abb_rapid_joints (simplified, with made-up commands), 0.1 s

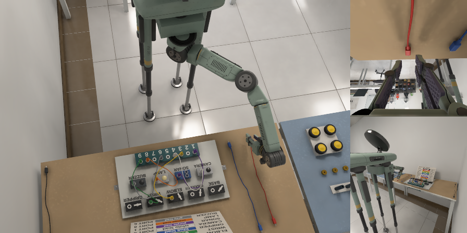R joints -46 100 122 52 64 115 5, 682 278 57, -67 2 -74, -6 -100 2, 30. Torso joints 606. Base. Camera 1085 -312 1533, -38 15 -92, 24 97 6
MoveAbsJ [-45.7,100.3,121.6,52.1,63.7,114.6,5.1], v10, fine, tool0;
g_MoveTo 30.1;
Set_torso [606.0];
Set_base [0.0,0.0,0.0];

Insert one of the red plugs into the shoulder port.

MoveAbsJ [-44.4,97.8,122.6,49.5,64.9,114.2,6.7], v150, fine, tool0;
Set_base [0.1,0.0,0.0];
